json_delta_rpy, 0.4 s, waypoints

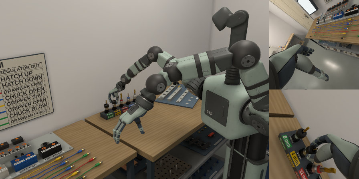R 408 -689 951, 0 1 -100, 65 -76 -1, 28, tips 12 19 105, 20 59 105, 5 60 105, -8 36 47. L 571 72 1155, 0 0 -100, -100 0 0, 81, tips 13 10 103, 18 -89 104, 3 -89 105, -11 -90 102. Base. Camera 799 721 1579, -34 -87 -35, -93 37 -3

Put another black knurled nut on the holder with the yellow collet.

{"right": {"position": {"x": 0.8, "y": -0.4, "z": 0.3}, "rotation": {"roll": -0.6, "pitch": 0.6, "yaw": -48.9}, "grip": 0.16, "thumb": {"thumb_x": 2.2, "thumb_y": 11.5, "thumb_z": -2.1}, "index": {"index_x": -1.2, "index_y": -4.8, "index_z": -1.1}, "middle": {"middle_x": 0.0, "middle_y": -5.1, "middle_z": -2.2}, "ring": {"ring_x": 0.0, "ring_y": 0.0, "ring_z": -0.1}}, "left": {"position": {"x": -0.1, "y": -0.1, "z": 0.0}, "rotation": {"roll": 0.0, "pitch": -0.1, "yaw": 0.0}}, "base": {"forward": -0.1, "left": 0.2, "turn_left": 0.0}}
